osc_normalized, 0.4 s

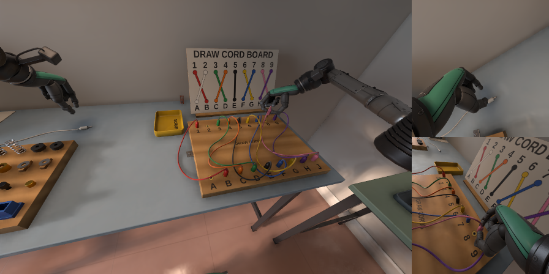R 643 -388 855, -22 26 -94, 76 65 0, 2, tips 16 34 106, 18 57 108, 7 45 63, -10 43 56, -22 42 51. L 694 329 899, 3 -6 -100, -99 -10 -2, 12, tips 15 -28 124, 15 -66 125, 6 -43 74, -10 -40 66, -21 -39 60. Base. Camera 213 -18 1167, 71 -18 -68, -19 -98 6

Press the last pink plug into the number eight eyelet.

[0.000, 0.000, 0.000, 0.000, 0.000, 0.000, 1.00, 0.000, 0.000, 0.000, 0.000, 0.000, 0.000, 0.000, 0.000, 0.000, 0.000, 0.000, 0.000, 0.000, 0.000, 0.000, 0.027, 0.143, -0.141, 0.058, 0.022, 0.065, 0.75, 0.000, 0.000, 0.000, 0.000, 0.000, 0.000, 0.000, 0.000, 0.000, 0.000, 0.000, 0.000, 0.000, 0.000, 0.000, 0.000, 0.000, 0.000]
